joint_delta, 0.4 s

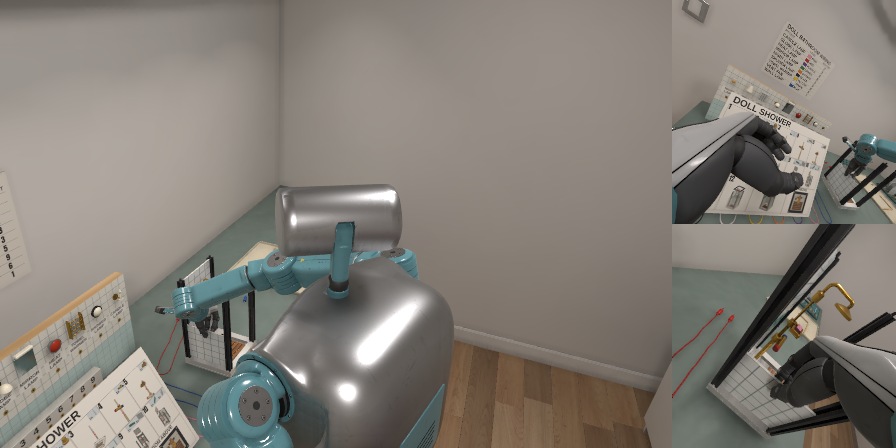R joints 77 -2 -111 37 60 -84 124, 587 -158 146, 3 -3 -100, 30 -95 4, 0, tips 15 40 125, 22 54 125, 4 54 125. L joints -41 12 43 126 108 -57 5, 268 315 281, 36 -89 -26, -93 -38 0, 31, tips 15 -23 125, 21 -70 125, 4 -70 125. Torso joints 423. Base. Camera -349 601 1125, 49 -74 -46, -82 -57 6

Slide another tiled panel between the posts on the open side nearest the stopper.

R480492534473463502485501t501512496i499492497m500496498 L500500500500500500500499t500500500m500500500 B500500500
